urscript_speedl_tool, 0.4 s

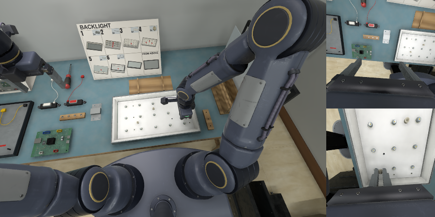R 92 664 316, 1 100 -1, -14 1 99, 11. L -396 402 297, 0 100 0, 99 0 15, 110. Base. Head -8 62. Camera 736, 0 88 47, 100 0 0

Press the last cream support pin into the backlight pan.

speedl(in_tool([0.088, 0.030, 0.067, 0.00, 0.00, 0.00]), a=5) # right
rq_move(240) # right
speedl(in_tool([0.000, -0.001, 0.000, 0.00, 0.00, 0.00]), a=5) # left
rq_move(0) # left
set_base([0.000, 0.000, 0.000])
set_head([0.00, 0.00])
